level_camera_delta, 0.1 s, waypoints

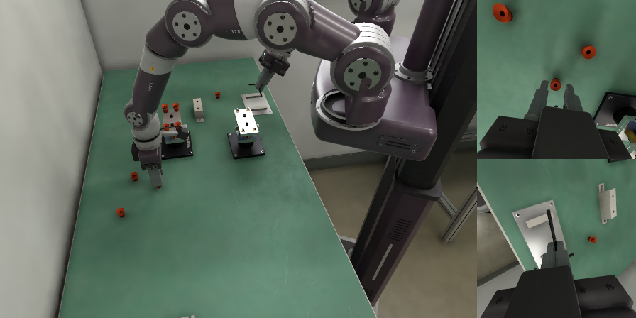R 73 663 1096, -50 85 -17, -86 -52 -6, 4. L -229 694 673, 0 100 0, -15 0 99, 30. Base. Camera 1554, 0 68 73, 100 1 0

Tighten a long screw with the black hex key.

R502520510502499499496 L500500500501500500500 B500500500
